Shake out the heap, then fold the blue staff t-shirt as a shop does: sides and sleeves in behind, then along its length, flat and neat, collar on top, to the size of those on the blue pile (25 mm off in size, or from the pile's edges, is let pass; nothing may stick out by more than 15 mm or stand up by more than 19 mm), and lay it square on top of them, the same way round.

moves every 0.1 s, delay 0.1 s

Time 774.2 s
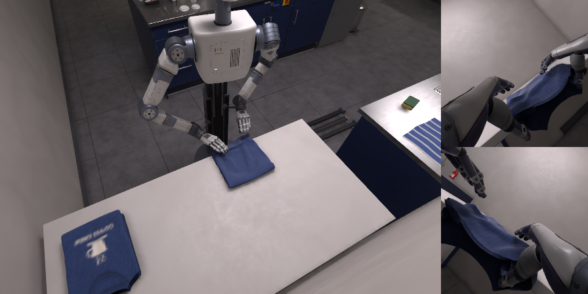C554 R503794455558564450549423458096t515488623i521606624m504606625r487607622l472604602e406724473 L534787486508564424494577564096t515512623i521394624m504393626r487393622l473398604e576721580

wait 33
R499497501
R497494501499500499500
R497493502498500498500
R497493502498500498500
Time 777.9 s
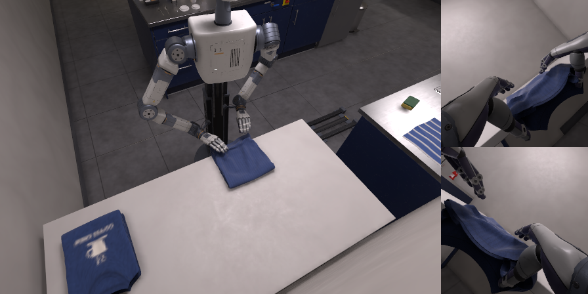C554 R502793455559564450548423459096t515488623i521606624m504606625r487607622l472604602e405724473 L534787486508564424494577564096t515512623i521394624m504393626r487393622l473398604e576721580

R497493502498500498500
R497493501498500498500
R498493501498500497500
R498493501498500497500
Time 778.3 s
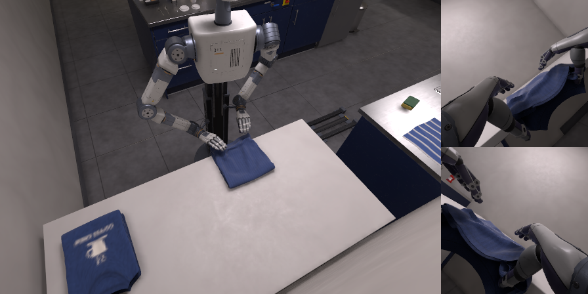C554 R501790456560561448546420461096t515488623i521606624m504606625r487607622l472604602e404723473 L534787486508564424494577564096t515512623i521394624m504393626r487393622l473398604e576721580

R498493501498500498500
R497493500498500498500t500501501i500499501m500499500r501499500
R497494500
R498494500t500502501i500498501m500498500r500498500l500499501
